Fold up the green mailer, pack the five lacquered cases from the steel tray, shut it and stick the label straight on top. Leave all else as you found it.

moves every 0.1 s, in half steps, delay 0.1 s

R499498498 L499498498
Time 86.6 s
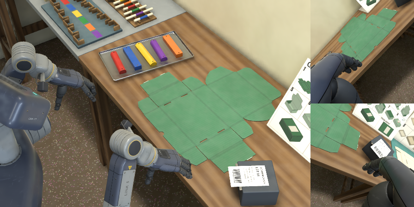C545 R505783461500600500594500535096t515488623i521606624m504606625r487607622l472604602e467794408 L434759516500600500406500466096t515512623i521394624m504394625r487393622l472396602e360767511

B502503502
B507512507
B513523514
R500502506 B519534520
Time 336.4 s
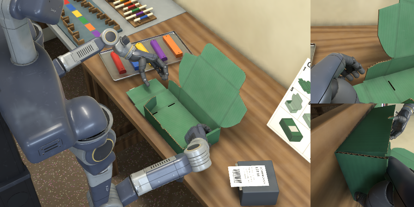C545 R539809513558568545442495582003t515537623i518555623m505555624r488555621l472555609e460791443 L498797584532569436411500455060t515491624i521416625m504416625r488415622l473413609e392780565

L533506486
L522508475
L513508470
L508506473
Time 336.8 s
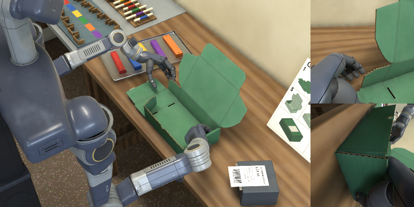C545 R539809513558568545442495582003t515537623i518555623m505555624r488555621l472555609e460791443 L504799581532569435410500456060t515491624i521416625m504416625r488415622l473413609e396778569

L499504483500504500500
L491500489498508499500
L484500489499510498500
L481500486499514498500
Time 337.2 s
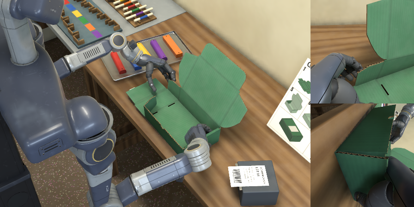C545 R539809513558568545442495582003t515537623i518555623m505555624r488555621l472555609e460791443 L503799577529569433409500460061t515491624i521415625m504416625r488415622l473413609e395779568

L478500483496516499500
L478502481496516499500
L482502474494514498500
L486502467494510498500i500503501
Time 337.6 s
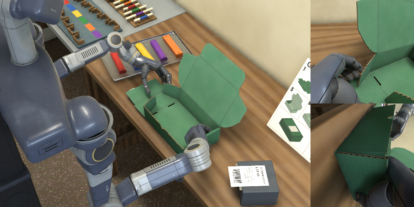C545 R539809513558568545442495581003t515537623i518555623m505555624r488555621l472555609e460791443 L498800573523567429405501470061t515491624i521414625m504416625r488415622l473413609e394779567

L492502462498502499500e489510480
L496502462498496501500i501504501
L503502461498490501500
L509502461498488499500i501503500
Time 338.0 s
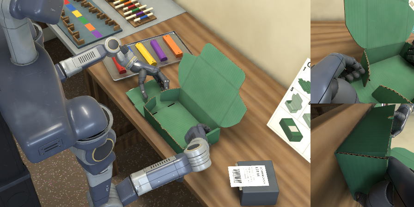C545 R539809513558568545442496581003t515537623i518555623m505555624r488555621l472555609e460791443 L496800566523564427405500470060t515491624i521416626m504416625r488415622l473413609e392782562

L514500465500486500500i500502499
L517502468500486500500
L521502471500482500500
L522504473500480500500i500499500
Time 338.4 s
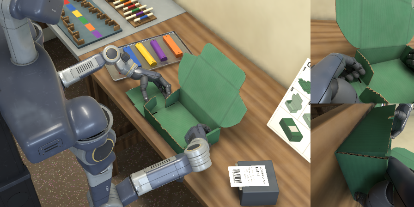C545 R539809513558568545442495581003t515537623i518555623m505555624r488555621l472555609e460791443 L500800559532564430409500459059t515491624i521418625m504416625r488415622l473413609e391786552

L522504475500482500500
L521502479501484498500i500498500
L517500484501486498500t501499500i500498500
L513500489500490500500i500498500
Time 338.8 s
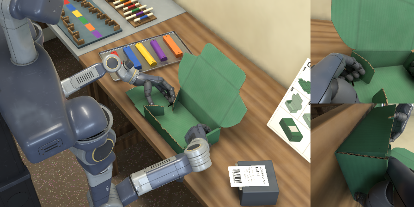C545 R539809513558568545442495581003t515537623i518555623m505555624r488555621l472555609e460791443 L504801554541564435415501447059t514491624i521417625m504416625r488415622l473413609e393789541

Li500498500
L505502497500498500500
L502502499i500497500
hold
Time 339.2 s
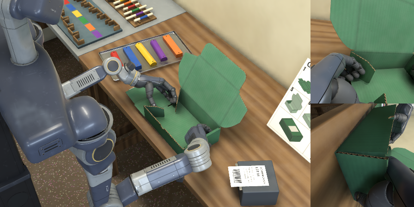C545 R539809513558568545442495581003t515537623i518555623m505555624r488555621l472555609e460791443 L505801553544564436417501444059t515490624i521417625m504416625r488415622l473413609e394790538

Lt501500500
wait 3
Lt501501500
hold
Li501498501
hold
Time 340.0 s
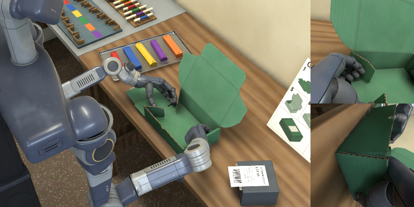C545 R539809513558568545442495581003t515537623i518555623m505555624r488555621l472555609e460791443 L505801553544564436417501444059t515490624i521416625m504416625r488415622l473413609e394790538

hold
Li500499500
Lt501502500
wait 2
Li500499499
hold
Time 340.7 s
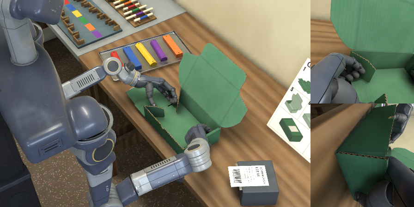C545 R540809513558568545442495581003t515537623i518555623m505555624r488555621l472555609e460791443 L505801553544564436417501444060t516491624i521415626m504416625r488415622l473413609e394790538

Lt500501500i499499499
hold
hold
hold
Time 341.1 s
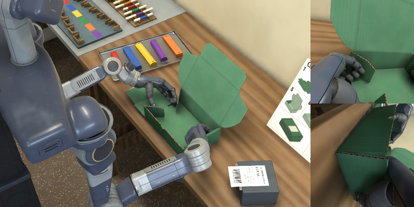C545 R540809513558568545442495581003t515537623i518555623m505555624r488555621l472555609e460791443 L505801553544564436417501444060t515491624i521415625m504416625r488415622l473413609e394790538

Li500500501
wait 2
Li501500500
hold
Lt500501500
hold
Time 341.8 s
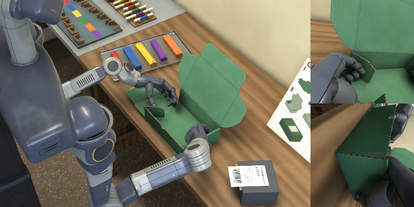C545 R540809513558568545442495581003t515537623i518555623m505555624r488555621l472555609e460791443 L505801553544564436417501444060t515491624i521416626m504416625r488415622l473413609e394790538

hold
hold
Lt499501500
L501502496
hold
Li500499499
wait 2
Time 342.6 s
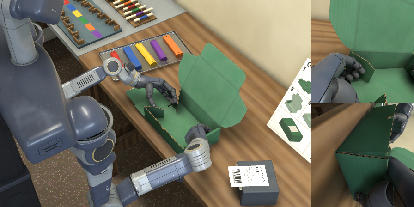C545 R540809513558568545442495581003t515537623i518555623m505555624r488555621l472555609e460791443 L505801553544564436417501444060t515491624i521416625m504416625r488415622l473413609e394790537

Li500498500
hold
L503498497i500498501
L504498495t501502501
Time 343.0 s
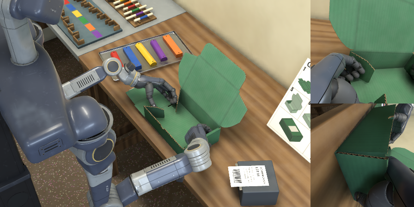C545 R540809513558568545442495581003t515537623i518555623m505555624r488555621l472555609e460791443 L505801553544564436417501444060t514491624i521415625m504416625r488415622l473413609e394790537

L504498495
L504500495t501501500
hold
Li500501500
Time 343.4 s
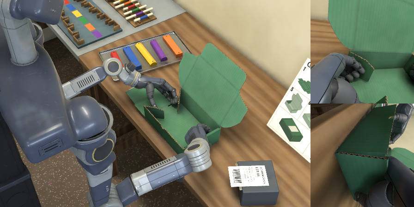C545 R540809513558568545442495581003t515537623i518555623m505555624r488555621l472555609e460791443 L506800552544564436417501444062t515492625i521414626m504416625r488415622l473413609e394790537

Lt501500500
hold
Lt501499500
hold
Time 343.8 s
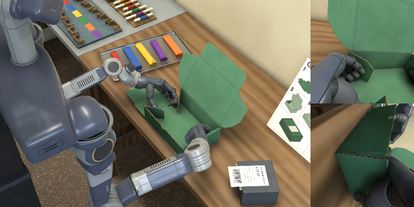C545 R540809513558568545442495581003t515537623i518555623m505555624r488555621l472555609e460791443 L506801552544564436417501444061t515491625i521416626m504416625r488415622l473413609e394790537

hold
hold
hold
hold
Li501500500
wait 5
Li499500499
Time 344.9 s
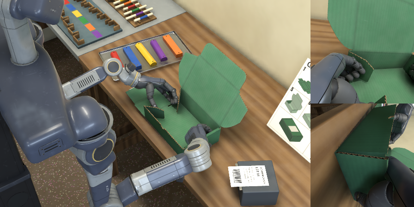C545 R540809513558568545442495581003t515537623i518555623m505555624r488555621l472555609e460791443 L506801552544564436417501444060t515491624i522416626m504416625r488415622l473413609e394790537

hold
Lt501501499
Li500499500
hold
Lt501501500i500498500
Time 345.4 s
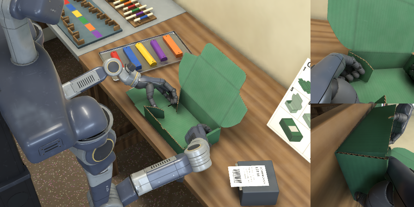C545 R540809513558568545442495581003t515537623i518555623m505555624r488555621l472555609e460791443 L506801552544564436417501444059t515491624i521417625m504416625r488415622l473413609e394790537

Li500498501
hold
Lt500501501
hold
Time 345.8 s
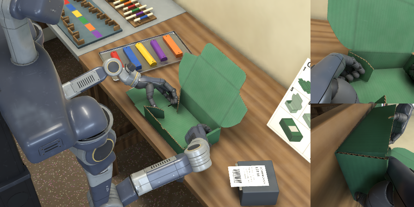C545 R540809513558568545442495581003t515537623i518555623m505555624r488555621l472555609e460791443 L506801552544564436417501444060t515491624i521416626m504416625r488415622l473413609e394790537

hold
hold
Li501499500
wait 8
Lt499501500
Li499500499
hold
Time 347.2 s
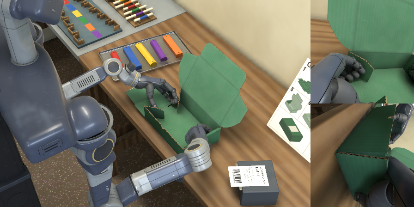C545 R540809513558568545442495581003t515537623i518555623m505555624r488555621l472555609e460791443 L506801552544564436417501444060t515491625i521415626m504416625r488415622l473413609e394790537

hold
Li500499500
hold
Lt500500499
hold
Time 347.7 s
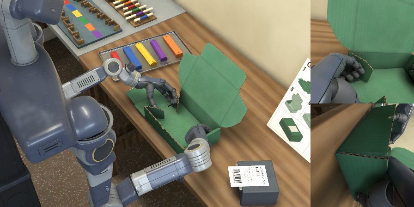C545 R540809513558568545442495581003t515537623i518555623m505555624r488555621l472555609e460791443 L506801552544564436417501444060t514491625i520416625m504416625r488415622l473413609e394790537

hold
Lt501501500i501499501
hold
hold
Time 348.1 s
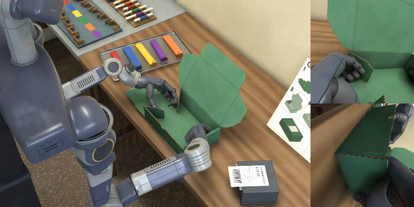C545 R540809513558568545442495581003t515537623i518555623m505555624r488555621l472555609e460791443 L506801552544564436417501444060t514490624i521416625m504416625r488415622l473413609e394790537

hold
Lt501501501
hold
hold
hold
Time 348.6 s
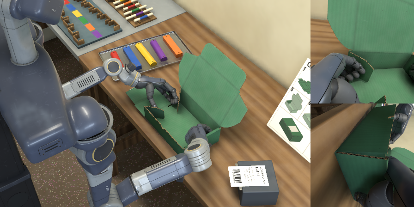C545 R540809513558568545442495581003t515537623i518555623m505555624r488555621l472555609e460791443 L506801552544564436417501444060t515491624i521416626m504416625r488415622l473413609e394790537

hold
hold
Li499499500
Li499499499
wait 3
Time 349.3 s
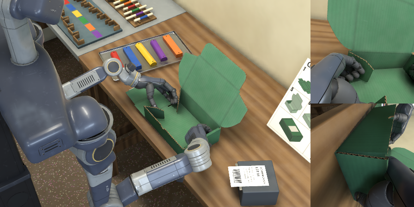C545 R540809513558568545442495581003t515537623i518555623m505555624r488555621l472555609e460791443 L506801552544564436417501444060t515491625i520416625m504416625r488415622l473413609e394790537

Lt501500499
Li501499500
hold
Lt500501500
hold
Li500500501
hold
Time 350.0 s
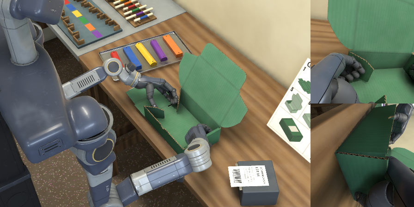C545 R540809513558568545442495581003t515537623i518555623m505555624r488555621l472555609e460791443 L506801552544564436417501444060t516491624i521415625m504416625r488415622l473413609e394790537

hold
hold
Lt500501501
hold
hold
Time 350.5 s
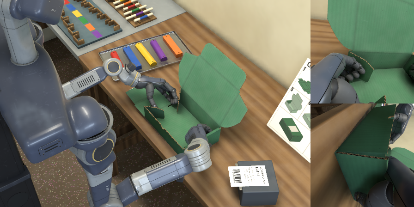C545 R540809513558568545442495581003t515537623i518555623m505555624r488555621l472555609e460791443 L506801552544564436417501444060t515491624i521416626m504416625r488415622l473413609e394790537

hold
hold
Li500499499
hold
Lt499501499
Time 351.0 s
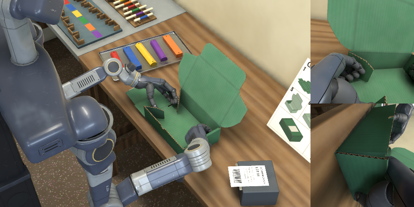C545 R540809513558568545442495581003t515537623i518555623m505555624r488555621l472555609e460791443 L506801552544564436417501444060t515491625i521416626m504416625r488415622l473413609e394790537

hold
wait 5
Lt501500500
Li500499501
hold
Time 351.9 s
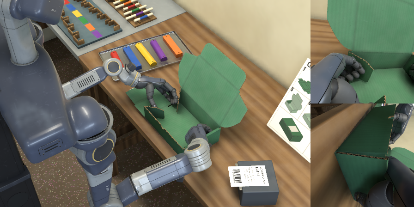C545 R540809513558568545442495581003t515537623i518555623m505555624r488555621l472555609e460791443 L506801552544564436417501444060t514491624i521416625m504416625r488415622l473413609e394790537

hold
hold
Lt501501501
hold
hold
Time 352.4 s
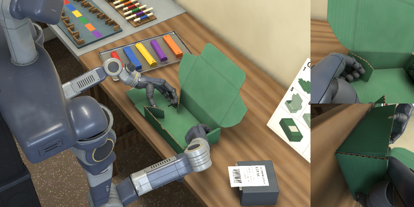C545 R540809513558568545442495581003t515537623i518555623m505555624r488555621l472555609e460791443 L506801552544564436417501444060t515491624i521416626m504416625r488415622l473413609e394790537

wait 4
Li501499499
Lt500500499
hold
Li500499500
hold
